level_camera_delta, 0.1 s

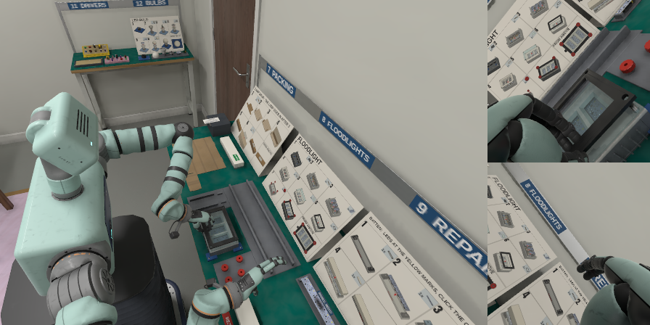R 105 753 347, 71 65 28, 53 -75 40, 81, tips 13 -27 94, 18 105 94, 3 106 95. L -112 857 572, 11 99 5, -93 12 -35, 9, tips 13 -29 104, 18 -51 105, 4 -51 105. Base. Camera 920, 3 67 74, 100 -4 0

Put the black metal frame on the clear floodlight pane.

Rt500500500i500500500m500500500 L501500501500500500491t502480492i500512495m500508496 B500500500
